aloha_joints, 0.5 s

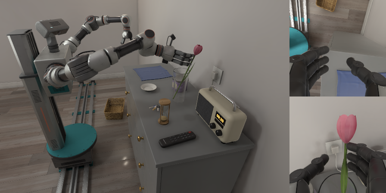R joints 133 56 -118 75 -123 44 -37, 782 -528 1096, 92 -32 -23, -32 -95 0, 35, tips 0 -27 145, 23 26 146, 0 26 147, -23 26 146. L joints 131 29 -127 67 -53 93 26, 612 238 973, 0 0 -100, 100 -1 0, 35, tips 0 27 145, 23 -26 146, 0 -26 146, -23 -26 146. Torso joints 445. Base. Camera 303 -1292 1375, 25 82 -51, 96 -29 0
[2.288, 0.514, -2.209, 1.164, -0.922, 1.621, 0.451, 0.28, 0.000, 0.027, 0.145, 0.023, -0.026, 0.146, 0.000, -0.026, 0.146, -0.023, -0.026, 0.146, 2.314, 0.971, -2.060, 1.302, -2.145, 0.765, -0.654, 0.28, 0.000, -0.027, 0.145, 0.023, 0.026, 0.146, 0.000, 0.026, 0.147, -0.023, 0.026, 0.146, 0.445, 0.000, 0.000, 0.000]

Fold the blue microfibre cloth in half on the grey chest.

[2.274, 0.486, -2.198, 1.161, -0.915, 1.610, 0.476, 0.29, 0.000, 0.027, 0.145, 0.023, -0.026, 0.146, 0.000, -0.026, 0.146, -0.023, -0.026, 0.146, 2.428, 1.056, -2.030, 1.576, -2.184, 1.019, -0.535, 0.28, 0.000, -0.028, 0.144, 0.023, 0.026, 0.146, 0.000, 0.026, 0.146, -0.023, 0.026, 0.146, 0.445, 0.000, 0.000, 0.000]
